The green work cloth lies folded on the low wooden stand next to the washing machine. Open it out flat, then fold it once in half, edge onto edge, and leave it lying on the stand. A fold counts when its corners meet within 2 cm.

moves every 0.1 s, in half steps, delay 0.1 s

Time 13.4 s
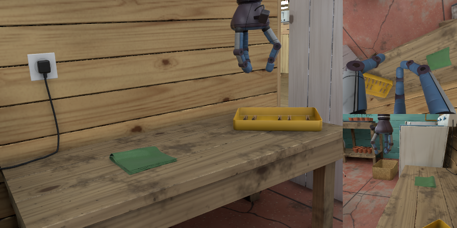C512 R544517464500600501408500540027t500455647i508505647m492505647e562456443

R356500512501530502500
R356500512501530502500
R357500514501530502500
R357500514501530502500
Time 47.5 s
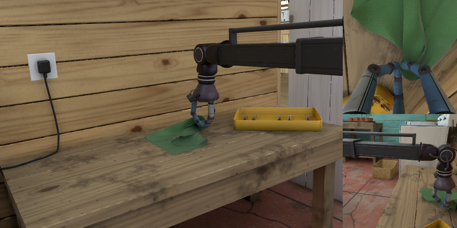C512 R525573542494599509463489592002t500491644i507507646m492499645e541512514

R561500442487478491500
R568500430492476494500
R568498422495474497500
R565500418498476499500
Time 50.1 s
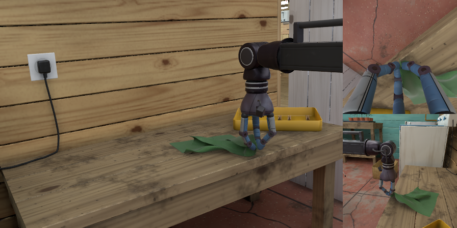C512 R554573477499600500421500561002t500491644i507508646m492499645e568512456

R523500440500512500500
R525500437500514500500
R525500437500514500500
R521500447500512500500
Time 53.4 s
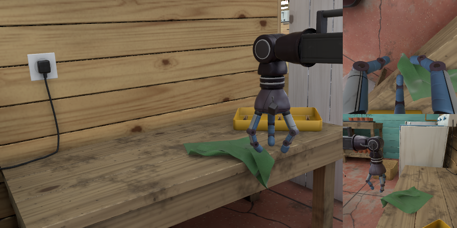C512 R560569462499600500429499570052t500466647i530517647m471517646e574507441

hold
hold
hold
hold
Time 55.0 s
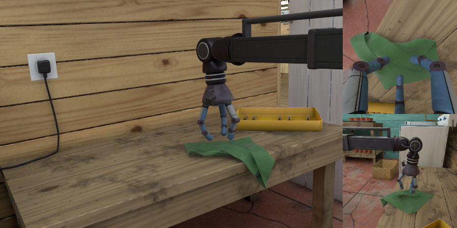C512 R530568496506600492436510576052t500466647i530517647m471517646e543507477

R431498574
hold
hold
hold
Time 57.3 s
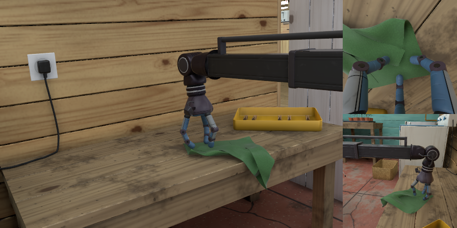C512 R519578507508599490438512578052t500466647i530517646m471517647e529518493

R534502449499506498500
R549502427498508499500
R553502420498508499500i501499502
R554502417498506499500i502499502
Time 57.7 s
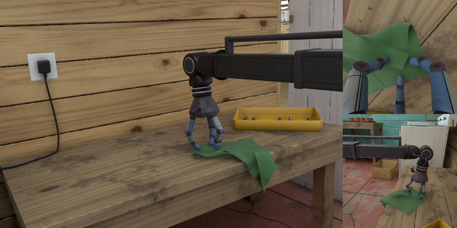C512 R524578500507599491441512580051t500466647i527518646m472518646e533518487

R554502417498506499500i503499502m498499501
R554502417498508499500i505499502
R552502422497508497500
R538502442i506499502m498499501
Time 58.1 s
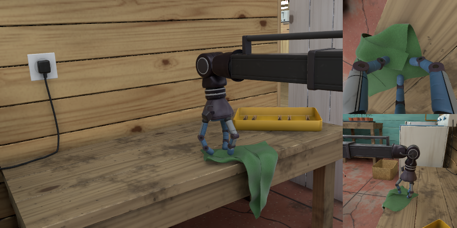C512 R532578487507599491444512582050t500466647i526518646m472518646e542518474

Ri506498502
Ri507498502m498498501
Ri507498502m497498501
Ri508498502
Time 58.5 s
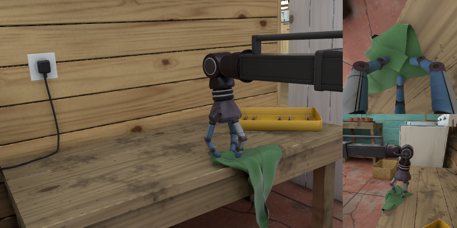C512 R536579482507599490446512583050t500466647i527517646m471517646e546518468

hold
Ri508499502
hold
Ri508501503
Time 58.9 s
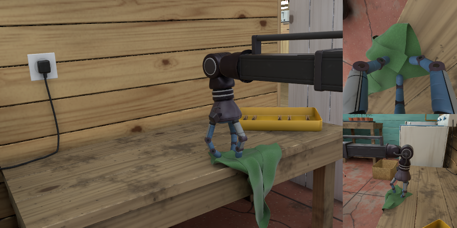C512 R536579482507599490446512583050t500466647i528515646m471516646e546518468

Rm497500502
Ri508502503
hold
hold
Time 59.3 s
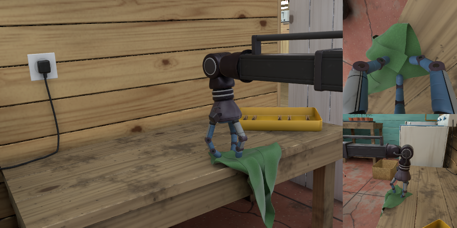C512 R536578482507599490446512583050t500466647i529515646m471516647e546518468

Ri509503503m496501502
Rm496501501
hold
R505502488i509504503
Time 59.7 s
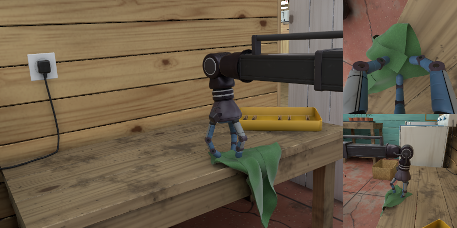C512 R536578482507599490446512583050t500466647i529516646m471516646e546518468

R513502478496500499500
R520502466496502499500m496501502
R525502460i510502503
R526502458495502497500i509500503
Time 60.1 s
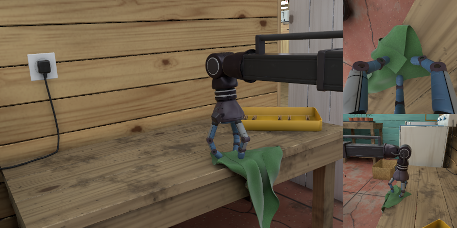C512 R537578479506599490446512583053t500466647i530519646m470517646e548518466

R528502457
R523502463i507498503
Ri506497503
Ri505496503
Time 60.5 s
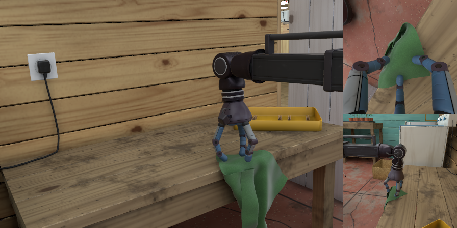C512 R541578473505599489447512584055t500466647i532521647m470518646e552518460

Ri505495502
Ri504495502m497499502
Ri504495502
Ri503495502
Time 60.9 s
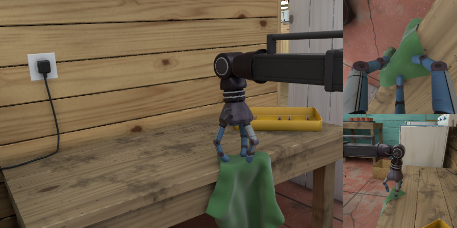C512 R541578472505599490447512584055t500466647i532519647m470518646e552518459

Ri502495502
hold
R503502495495500495500i501498502
Rm498498502
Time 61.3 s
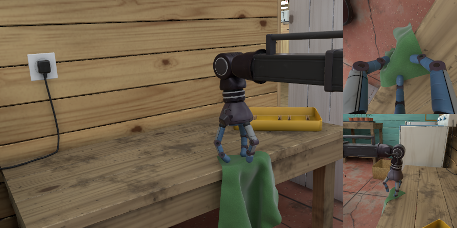C512 R541578472506599490447512584053t500466647i532515647m470518646e552518459

Ri501500502
hold
Ri501501502
Ri500501502
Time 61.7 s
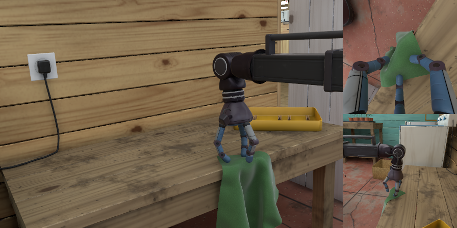C512 R541578472506599489447513584052t500466647i531515647m470516646e552518459

hold
Rm498501502
Ri500502501
hold
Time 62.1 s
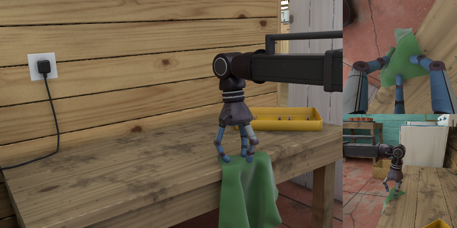C512 R541578472506599489447513584052t500466647i531515647m470516647e552518459

Ri499502501
Ri499502501m498501502
hold
Ri499503501m498502502
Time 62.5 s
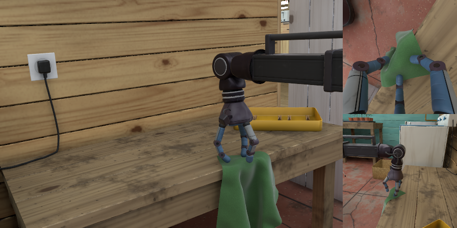C512 R541578472507599489447513584052t500466647i531516647m470516647e552518459

Ri498503501
hold
hold
R504500499
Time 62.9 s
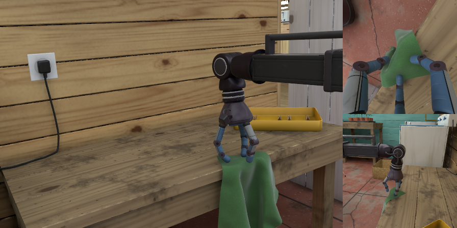C512 R541578472507599489447513583052t500466647i531516647m470517647e552518459

Ri497503501
hold
hold
hold
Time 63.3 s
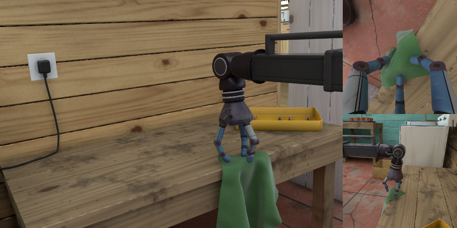C512 R541578472507599488447514583052t500466647i530517647m471517647e552518459

R487502522m498501501
R473502547499502498500
R460502569
R454500576502502499500
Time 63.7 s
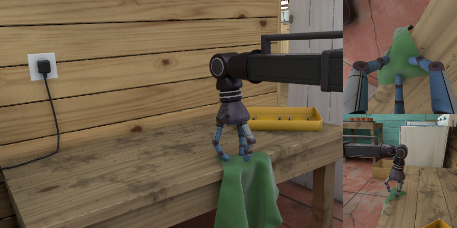C512 R539578475508599488447514584048t500466647i526515646m471514646e550518461

R453500579502502501500i502505502
R453500579i503506502m498505501
R453502579502504501500i504506502m498506501
R452502577i505506502
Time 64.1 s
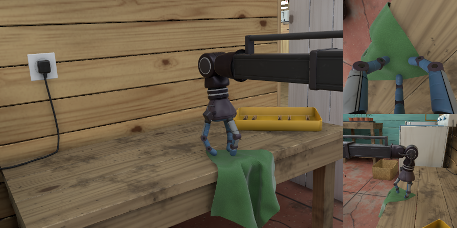C512 R532578488507599489448513584049t500466647i526515646m470515647e543518473

R452502577502504501500i505507501
R452502577502502501500i506507501
R451502579503502503500m498506501
R454502575i506507502m498506501
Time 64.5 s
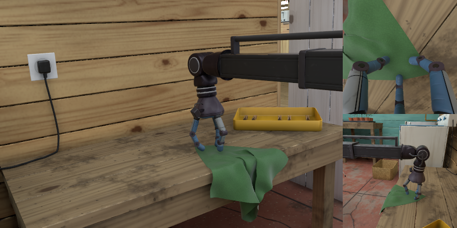C512 R525578500506599490449511585050t500466647i528516646m470516647e536518484

R465502555
Rm498506501
hold
hold
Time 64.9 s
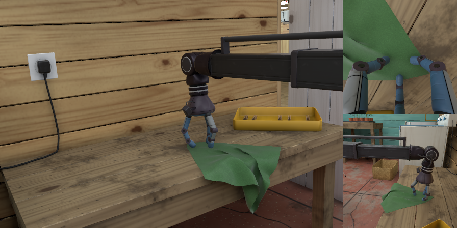C512 R520579508505599491450510586051t500466647i529517646m471517646e531518493

hold
R499502504i505507502
hold
Rm498506502
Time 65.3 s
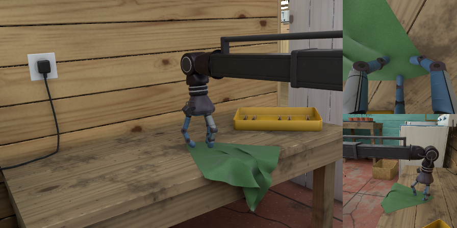C512 R520579508505599491449510586052t500466647i529517646m471517646e531518493

hold
Rm497505502
hold
hold
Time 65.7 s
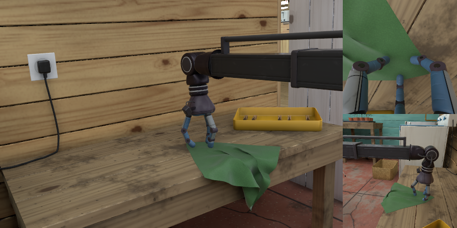C512 R520578508505600491449510586052t500466647i530517646m471517646e531518493

hold
hold
Rm496505502
hold
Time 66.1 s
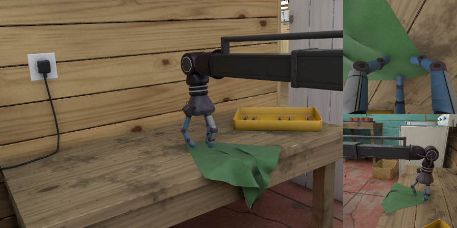C512 R520578508505600491449510586052t500466647i530517646m471517646e531518493

R492502508500498500500
R476502525502486499500i504506503
R458502542502474501500m496505502
R443502550502464501500
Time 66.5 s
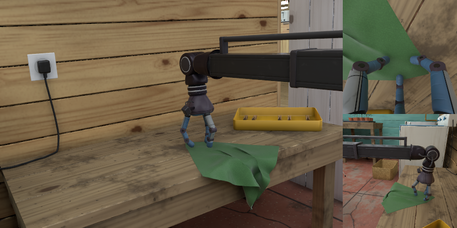C512 R518578510505600492446509584051t500466647i529517647m470517647e530518494

R438504548503460503500
R440504533503458503500i505507502
R445504519503456503500
R446504506503454503500i506507502m498506501
